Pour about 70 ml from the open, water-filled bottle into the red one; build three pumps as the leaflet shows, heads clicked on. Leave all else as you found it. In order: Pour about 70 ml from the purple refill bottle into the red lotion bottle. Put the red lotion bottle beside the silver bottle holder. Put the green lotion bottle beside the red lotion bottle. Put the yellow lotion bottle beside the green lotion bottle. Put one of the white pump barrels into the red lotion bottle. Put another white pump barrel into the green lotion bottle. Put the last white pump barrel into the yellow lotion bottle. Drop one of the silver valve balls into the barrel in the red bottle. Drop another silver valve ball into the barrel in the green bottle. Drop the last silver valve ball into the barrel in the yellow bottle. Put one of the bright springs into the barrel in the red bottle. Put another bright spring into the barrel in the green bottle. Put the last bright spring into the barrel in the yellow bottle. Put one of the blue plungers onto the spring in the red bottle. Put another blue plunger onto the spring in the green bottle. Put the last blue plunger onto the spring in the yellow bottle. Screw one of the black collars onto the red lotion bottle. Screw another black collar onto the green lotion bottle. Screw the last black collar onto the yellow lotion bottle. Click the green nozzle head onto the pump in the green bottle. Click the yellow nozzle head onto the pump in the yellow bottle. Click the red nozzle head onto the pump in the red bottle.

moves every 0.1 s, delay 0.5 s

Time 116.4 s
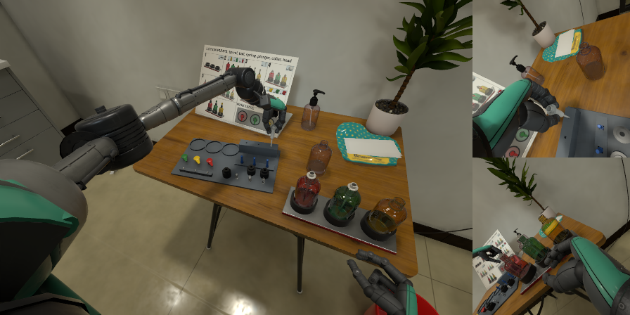C545 R558621290450514585586500551015t515532624i523561625m506562625r490540566l478539560e579586161 L525608390500600500408500460006t514466625i524443626m507446626r490460566l478461560e443556322 E527539

L500487500r500499498l500499498
L501473499
L503464496
L507464491500501500500e496485504
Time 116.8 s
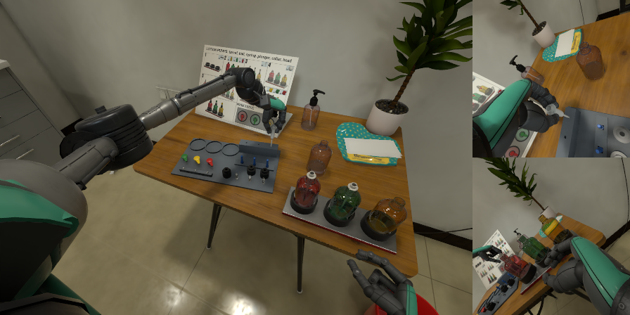C545 R558621290450514585586500551015t515532624i523561625m506562625r490540566l478539560e579586161 L525608390500600500408500460005t514464625i524442626m507446625r490460563l479461557e443556322 E527539

L514472483500504500500e498488503
L520480474500508500500
L527485466499510500500
L532486460499511500500
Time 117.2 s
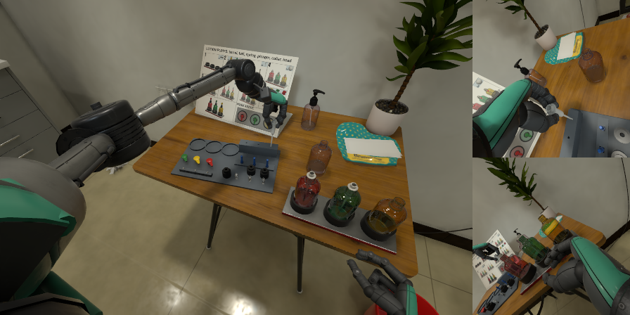C545 R558621290450514585586500551015t515532624i523561625m506562625r490540566l478539560e579586161 L525601389500600500408500460005t514464624i524442626m507446625r490459561l478460555e442554323 E527539

L535486457500511500500
L535485457500511500500
L534486457500511500500e516495502
L534486457499512500500e519494501
